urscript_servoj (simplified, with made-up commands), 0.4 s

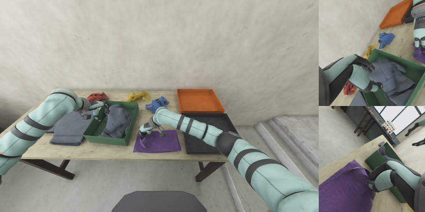R joints 57 18 -58 78 90 -67 -13, 443 81 860, 1 2 -100, 3 100 2, 0, tips 14 35 103, 18 47 105, 3 47 105. L joints 28 60 -13 116 85 -91 46, 476 291 1005, 0 0 -100, -94 34 0, 40, tips 13 -13 104, 18 -65 105, 4 -66 105. Torso joints 293. Base. Head 0 40. Camera 116 1 1428, 71 0 -70, 0 -100 0
right: servoj([0.9871, 0.3138, -1.0207, 1.3683, 1.5657, -1.1628, -0.2258])
right: rq_move(255)
right: set_thumb([0.014, 0.035, 0.103])
right: set_index([0.018, 0.047, 0.105])
right: set_middle([0.003, 0.047, 0.105])
left: servoj([0.4887, 1.0553, -0.2265, 2.0279, 1.4894, -1.5884, 0.8099])
left: rq_move(129)
left: set_thumb([0.013, -0.013, 0.104])
left: set_index([0.018, -0.065, 0.105])
left: set_middle([0.004, -0.066, 0.105])
set_torso([0.293])
set_base([0.000, 0.000, 0.0000])
set_head([-0.0002, 0.6988])

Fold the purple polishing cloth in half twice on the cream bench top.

right: servoj([0.9940, 0.3337, -1.0153, 1.3928, 1.5831, -1.1785, -0.2114])
right: set_thumb([0.014, 0.041, 0.100])
right: set_index([0.017, 0.040, 0.102])
right: set_middle([0.004, 0.045, 0.104])
left: rq_move(128)
left: set_thumb([0.013, -0.014, 0.105])
